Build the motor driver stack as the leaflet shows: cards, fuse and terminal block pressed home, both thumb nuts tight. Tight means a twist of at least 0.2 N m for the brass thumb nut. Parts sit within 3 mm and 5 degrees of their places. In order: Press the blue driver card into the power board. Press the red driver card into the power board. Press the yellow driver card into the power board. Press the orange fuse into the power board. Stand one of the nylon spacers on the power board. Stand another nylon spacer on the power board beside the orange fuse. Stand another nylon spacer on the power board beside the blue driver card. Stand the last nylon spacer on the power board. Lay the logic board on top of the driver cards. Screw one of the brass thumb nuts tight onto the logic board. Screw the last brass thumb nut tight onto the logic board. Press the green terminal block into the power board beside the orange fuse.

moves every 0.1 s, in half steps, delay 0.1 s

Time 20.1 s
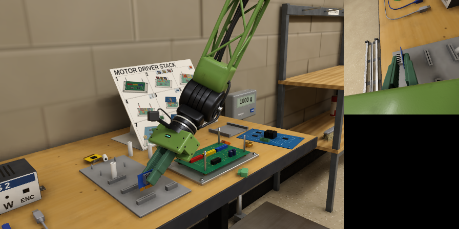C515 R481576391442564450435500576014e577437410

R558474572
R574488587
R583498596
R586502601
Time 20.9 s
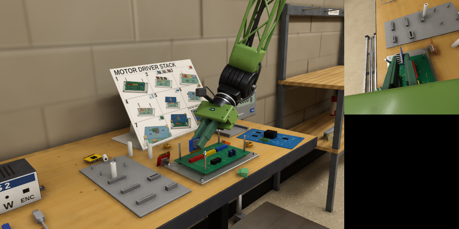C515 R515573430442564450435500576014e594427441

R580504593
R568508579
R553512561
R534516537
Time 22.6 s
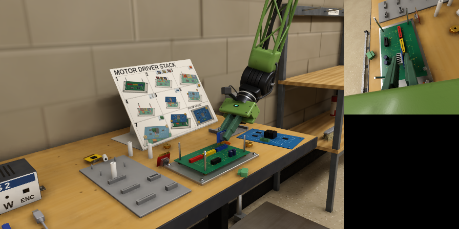C515 R531578449442564450435500576014e603429458

R499510498
R499510498
R500510500
R500510500
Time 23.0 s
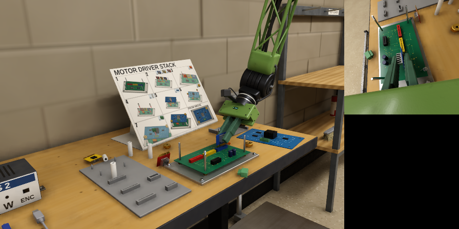C515 R531580449442564450435500576014e602431459

R500510500
R500510500
R499510498
R499510498
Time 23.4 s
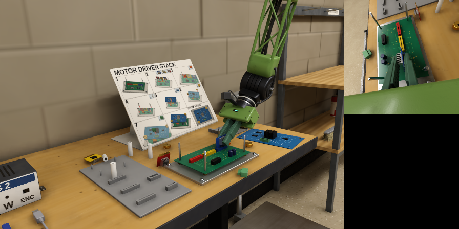C515 R531582449442564450435500576014e601432459

R499512498
R499512498
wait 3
R499508498
R499504498
R500498500
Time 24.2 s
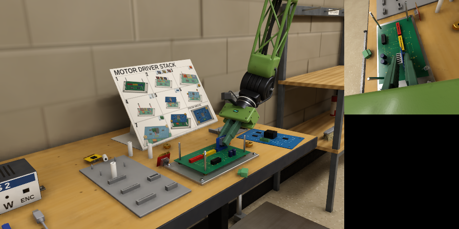C515 R531582449442564450435500576014e601432460

R500496500
R501494502
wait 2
R500496500500500500510
R500498500500500500508
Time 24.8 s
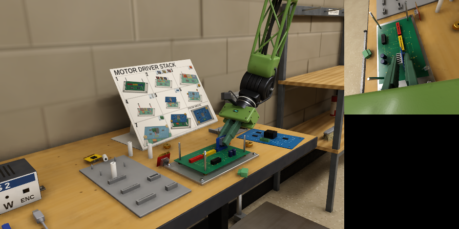C515 R531582449442564450435500576017e601432459

R500502500
hold
hold
hold
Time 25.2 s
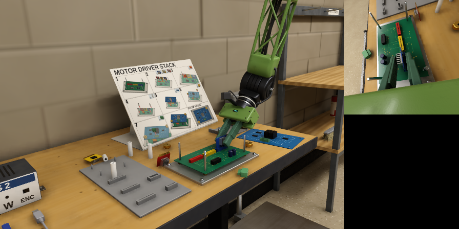C515 R531582449442564450435500576022e601432459

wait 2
R500494500
R500484500
R500472500
R497462500500498500503
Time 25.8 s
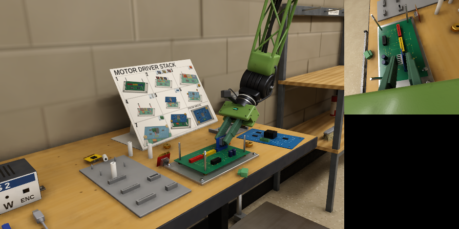C515 R531578449442564450435500576022e602430458

R489458495500490500500
R478460493501480502505
R460472492503464500500
R447484488506450501506
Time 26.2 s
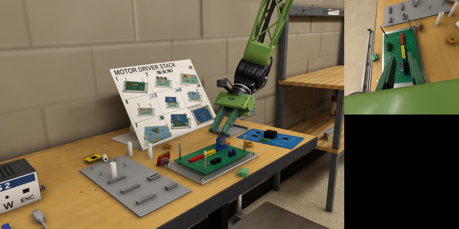C515 R526570448450565443424499565029e603427456

R437498488507440500500
R434504490507434500507
R433512491509432499500
R435512492510432500506
